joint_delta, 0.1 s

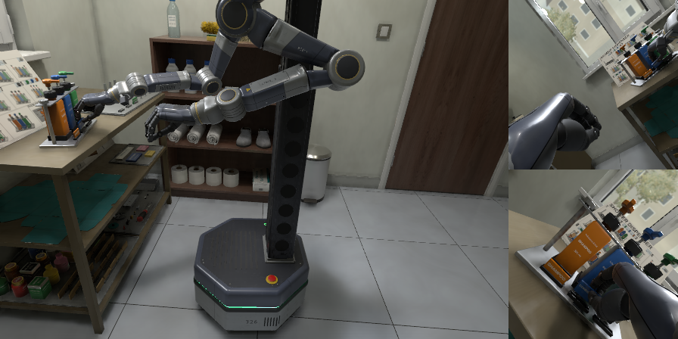R joints 17 30 -55 70 -14 -33 35, 648 -53 806, 46 -1 -89, 85 29 44, 0, tips 19 57 118, 22 71 127, 4 68 126, -10 38 59, -22 37 54. L joints -14 -63 24 128 -41 8 61, 306 271 881, 58 -2 -82, -82 2 -58, 0, tips 14 -48 123, 21 -55 125, 4 -51 125, -13 -51 122, -28 -53 109. Torso joints 576. Base. Camera 74 1094 1199, -5 -89 -45, -100 3 5

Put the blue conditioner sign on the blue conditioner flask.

R509506491499525503483500t499501499i500498500m500499499r500500500l501500500 L500500500500500500500501t502494498i499508497m500502499r500500500l500500500 B500500500
